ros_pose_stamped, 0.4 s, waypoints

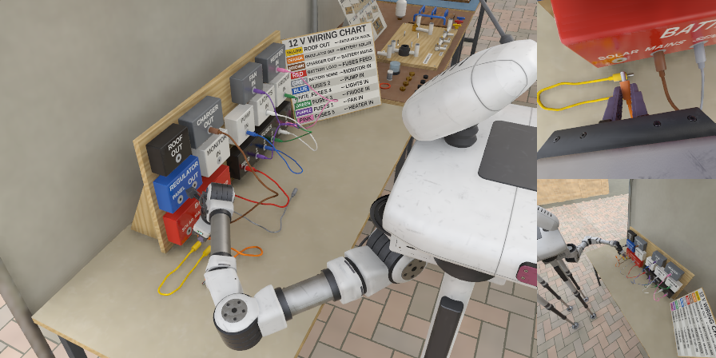R 797 -48 66, 43 -12 -89, 0 -99 14, 16. Base. Camera 116 751 1051, 39 -69 -61, -88 -46 -4
pose: {position: {x: 0.7972, y: -0.0480, z: 0.0659}, orientation: {x: 0.973, y: 0.017, z: 0.220, w: 0.067}}
gripper: {position: 0.0156}
base: {forward: 0.0000, left: 0.0000, turn_left: 0.000}

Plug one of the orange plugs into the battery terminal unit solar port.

pose: {position: {x: 0.8066, y: -0.0477, z: 0.0658}, orientation: {x: 0.975, y: 0.015, z: 0.211, w: 0.070}}
gripper: {position: 0.0000}
base: {forward: -0.0001, left: -0.0002, turn_left: 0.000}
